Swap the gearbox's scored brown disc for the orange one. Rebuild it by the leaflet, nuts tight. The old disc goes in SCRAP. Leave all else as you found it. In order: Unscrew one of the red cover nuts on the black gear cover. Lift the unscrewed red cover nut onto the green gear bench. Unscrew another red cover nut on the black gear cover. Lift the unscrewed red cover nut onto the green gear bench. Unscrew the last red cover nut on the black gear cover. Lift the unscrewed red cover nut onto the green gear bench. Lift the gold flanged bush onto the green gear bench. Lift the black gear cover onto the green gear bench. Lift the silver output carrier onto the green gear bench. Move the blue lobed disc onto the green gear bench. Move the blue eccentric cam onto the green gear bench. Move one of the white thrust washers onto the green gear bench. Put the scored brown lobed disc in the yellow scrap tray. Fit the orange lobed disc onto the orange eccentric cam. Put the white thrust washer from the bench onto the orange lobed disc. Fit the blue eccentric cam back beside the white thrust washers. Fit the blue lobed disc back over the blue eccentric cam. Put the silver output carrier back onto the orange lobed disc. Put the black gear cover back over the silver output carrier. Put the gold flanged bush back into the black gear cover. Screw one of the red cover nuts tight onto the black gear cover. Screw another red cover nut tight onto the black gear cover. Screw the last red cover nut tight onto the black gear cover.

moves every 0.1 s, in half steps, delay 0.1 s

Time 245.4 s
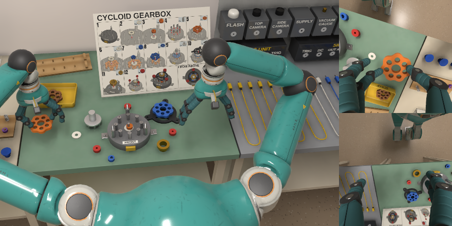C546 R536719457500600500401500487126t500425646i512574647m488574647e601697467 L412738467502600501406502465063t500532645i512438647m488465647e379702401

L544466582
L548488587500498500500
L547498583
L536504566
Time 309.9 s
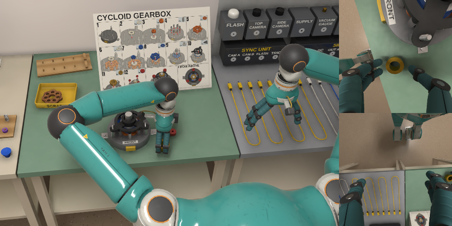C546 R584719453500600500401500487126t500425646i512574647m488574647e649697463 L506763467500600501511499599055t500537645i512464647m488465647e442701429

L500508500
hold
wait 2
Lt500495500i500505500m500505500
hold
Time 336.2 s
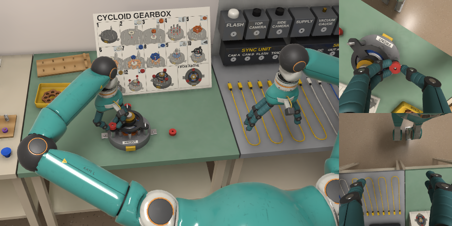C546 R584719453500600500401500487126t500425646i512574647m488574647e649697463 L465749472504600502414504449016t500518644i512484646m488485646e429702405

L499500503500600500500i500509497e502498506
L499500503501612502500t500491497
L499500503501616502500t500490497m500509497
L499500503500616500500t500489496i500511496m500510496
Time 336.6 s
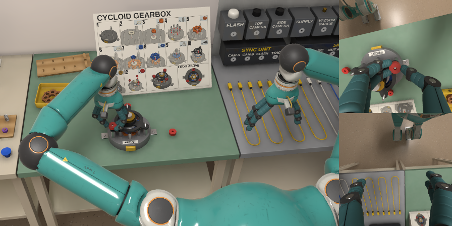C546 R584719453500600500401500487126t500425646i512574647m488574647e649697463 L465749472504600499403504523017t500518644i512484646m488485646e429702407

L501500502500616500500t500488495i500512496m500511496e505496509
L501500502500616500500
L501500504500616500500
L503500503501616502500
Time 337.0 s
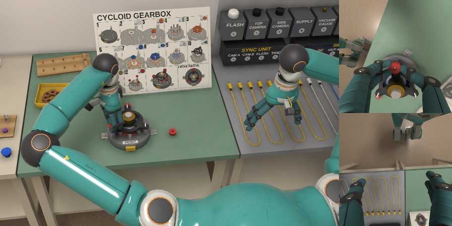C546 R584719453500600500401500487126t500425646i512574647m488574647e649697463 L465749473502600496456504590016t500518644i512484646m488485646e430702409

L503500501503616501500
L503500501502616499500e501500502
L503500501500618500500
L503500501500618500500
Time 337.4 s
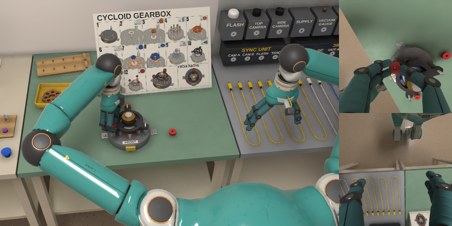C546 R584719453500600500401500487126t500425646i512574647m488574647e649697463 L465749473499600497542504591016t500518644i512484646m488485646e430703410

L502500499500616500500
L502500499500616500500e498500494
L502500499500616500500
L502500499500616500500
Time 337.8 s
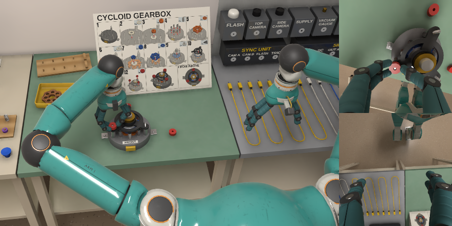C546 R584719453500600500401500487126t500425646i512574647m488574647e649697463 L466749472497600499597504525016t500518644i512485646m488485646e430703410

L501500497500616500500
L501500497500618500500e496500489
L499500498500618500500
L499500498499616498500
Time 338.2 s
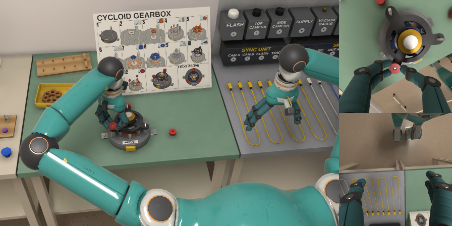C546 R584719453500600500401500487126t500425646i512574647m488574647e649698463 L465749472497600502574504432016t500518644i512485646m488485646e429704408

L499500498500616500500
L499500498500616500500
L497500499500616500500e499500496
L498500501498608501500
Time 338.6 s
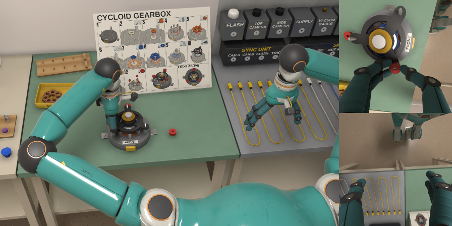C546 R584719453500600500401500487126t500425646i512574647m488574647e649698463 L465749472500600504506503400016t500518644i512485646m488485646e428706407

L498500501500568500500
L500500500500524500500
hold
hold
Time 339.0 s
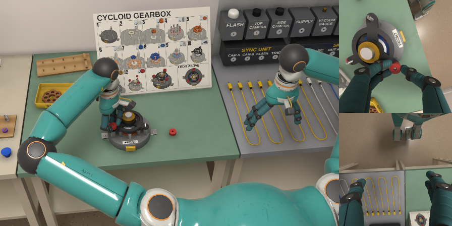C546 R584719453500600500401500487126t500425646i512574647m488574647e649697463 L465749472502600503465503406016t500518644i512485646m488485646e428706406

L500500500500496500500t500494498i500506498m500506498
L500498500500486500500t500499500i500501500m500501500
L500498500500452500500t500501500i500498500m500498500
L502498499500416500500t500502500i500498500m500498500
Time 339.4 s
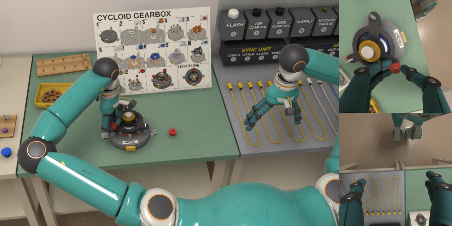C546 R584719453500600500401500487126t500425646i512574647m488574647e649697463 L465749472501600503474503403018t500519645i512484647m488484646e428706407

L502500499500396500500e503494503
L502500499500388500500
L503498501500384500500
L503500501500382500500t500498500e505492507
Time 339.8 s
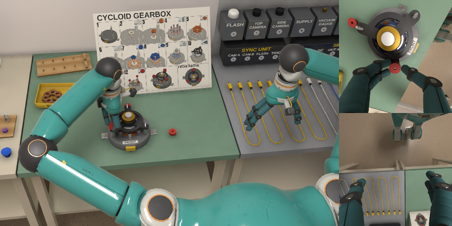C546 R584719453500600500401500487126t500425646i512574647m488574647e649697463 L466749472498600503551503414021t500521644i512482647m488482646e428705407

L501500502500382500500
L501500502500382500500
L501500502499382498500
L501500502500384500500m500501499e504494505
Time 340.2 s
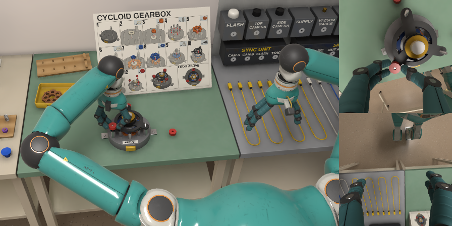C546 R584719453500600500401500487126t500425646i512574647m488574647e649697463 L466749472497600500599503486020t500520644i512482647m488482646e429704409

L501500502500384500500
L499500503500382500500t500499499m500502499
L498500501500382500500e502494499
L498500501500384500500
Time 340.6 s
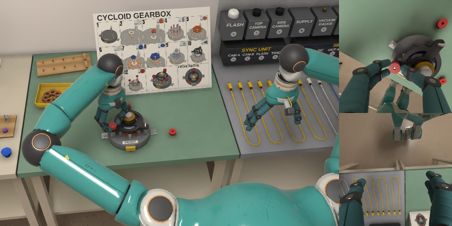C546 R584719453500600500401500487126t500425646i512574647m488574647e649697463 L465749473498600497573504568020t500519644i512482647m488481646e430703410

L498500501500384500500
L498500501500382500500
L498500501500382500500t500499500i500500499e500494494
L498500501500382500500
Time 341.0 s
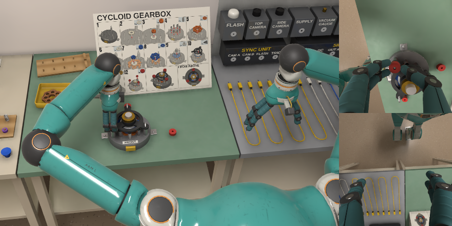C546 R584719453500600500401500487126t500425646i512574647m488574647e649697463 L465749473501600496493504600020t500519644i512482647m488482646e430703410

L497500499500384500500
L497500499500384500500m500502500
L499500498500382500500i500501500
L499500498500382500500e498494490
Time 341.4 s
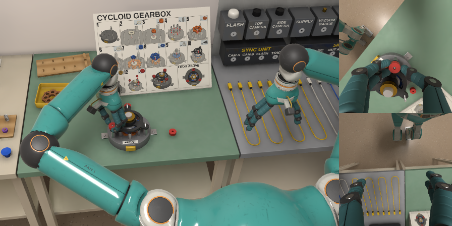C546 R584719453500600500401500487126t500425646i512574647m488574647e649697463 L465749473503600498412504548020t500519644i512482646m488482646e429702408

L499500498500384500500
L501500497500384500500
L501502497499382498500
L501502497499390498500
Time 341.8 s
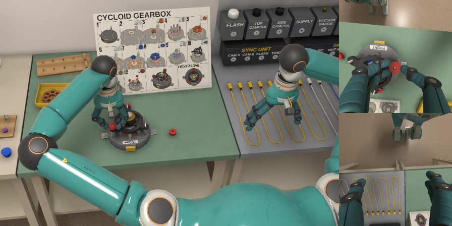C546 R584719453500600500401500487126t500425646i512574647m488574647e649697463 L465749472503600501404504473020t500520644i512482646m488483646e429702406

L499502498500432500500t500498500e500496496
hold
L500500500500496500500
Lm500501499
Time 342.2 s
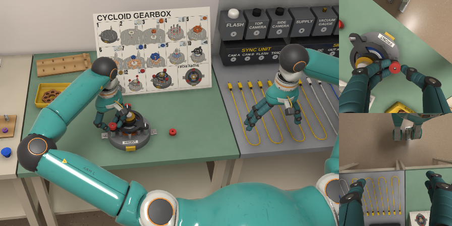C546 R584719453500600500401500488126t500425646i512574647m488574647e649697463 L465749472503600502423504436020t500519645i512482646m488483646e429701405

Lt500498499
L500500500500502500500t500499500m500501500
L500500500500504500500t500493498i500505499m500506499
L500500500500506500500t500488496i500510497m500510497
L500500500500506500500t500486495i500511496m500511496
